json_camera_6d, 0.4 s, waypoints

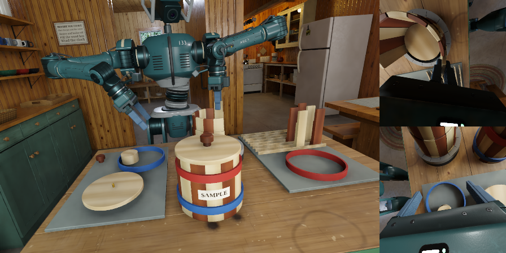R -158 -20 731, 61 73 31, 11 31 -94, 110. L 114 -81 812, 8 94 32, 34 -33 88, 8. Base. Camera 372, -8 -94 -32
{"right": {"position": [-0.158, -0.020, 0.731], "rotation": [0.788, -0.606, -0.108, 0.109, 0.311, -0.944], "gripper": 0.110}, "left": {"position": [0.114, -0.081, 0.812], "rotation": [-0.938, -0.036, 0.345, 0.337, -0.327, 0.883], "gripper": 0.008}, "base": [0.000, 0.000, 0.000]}

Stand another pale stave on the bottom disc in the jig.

{"right": {"position": [-0.158, -0.020, 0.731], "rotation": [0.788, -0.606, -0.108, 0.109, 0.311, -0.944], "gripper": 0.110}, "left": {"position": [0.113, -0.076, 0.811], "rotation": [-0.937, -0.037, 0.348, 0.340, -0.327, 0.882], "gripper": 0.000}, "base": [0.000, 0.000, 0.000]}
